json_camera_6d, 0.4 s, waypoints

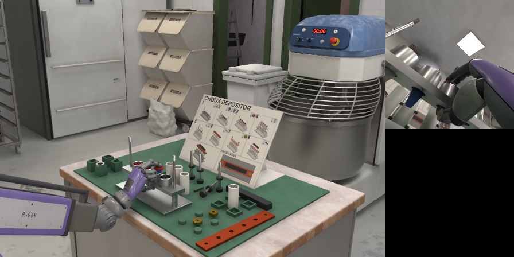R -123 156 1357, 77 -6 63, 10 -97 -22, 52, tips 15 14 122, 24 81 123, 6 81 123, -9 30 74, -18 32 66. Base. Camera 1550, 0 -95 -30
{"arm": {"position": [-0.123, 0.156, 1.357], "rotation": [-0.629, -0.232, 0.742, 0.101, -0.971, -0.218], "gripper": 0.052, "thumb": [0.015, 0.014, 0.122], "index": [0.024, 0.081, 0.123], "middle": [0.006, 0.081, 0.123], "ring": [-0.009, 0.030, 0.074], "little": [-0.018, 0.032, 0.066]}, "base": [0.000, 0.000, 0.000]}

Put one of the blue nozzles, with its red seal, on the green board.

{"arm": {"position": [-0.123, 0.161, 1.359], "rotation": [-0.629, -0.231, 0.742, 0.102, -0.971, -0.216], "gripper": 0.060, "thumb": [0.015, 0.010, 0.122], "index": [0.024, 0.086, 0.123], "middle": [0.006, 0.085, 0.122], "ring": [-0.009, 0.031, 0.077], "little": [-0.018, 0.033, 0.068]}, "base": [0.000, 0.000, 0.001]}
